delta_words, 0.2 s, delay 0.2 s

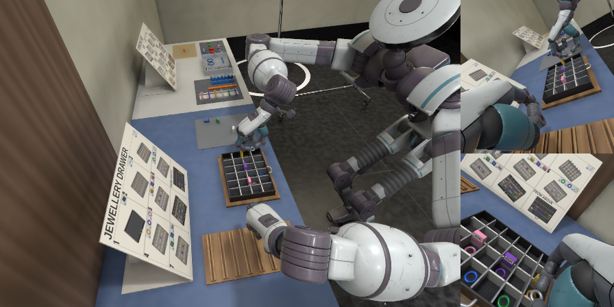R 45 693 774, 1 100 -2, -97 1 -25, 5, tips 24 39 133, 27 73 136, 9 55 83. L 46 652 375, -10 98 17, 51 20 -84, 0, tips 45 -96 117, 40 -136 150, 7 -50 80. Base. Camera 742, -4 68 73, 100 5 0

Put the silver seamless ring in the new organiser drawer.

R right 22 up 1 near 99 tipnear 1 close 5t501503499i501497499m500500500 L up 1 tipaway 0t500500500i499501500m500500501
